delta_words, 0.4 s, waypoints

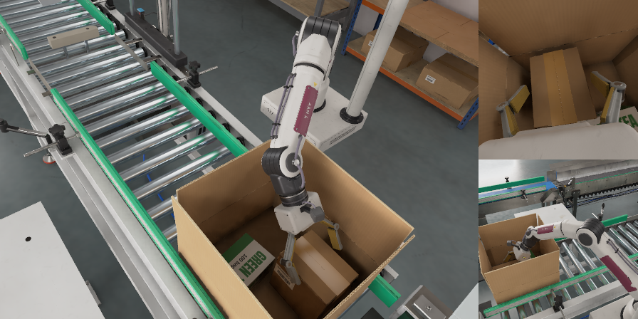R 264 826 415, 41 76 -51, -77 0 -63, 138. Camera 1001, 6 74 67, 100 -9 0

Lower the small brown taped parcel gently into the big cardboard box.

R left 26 up 164 away 9 tipaway 1
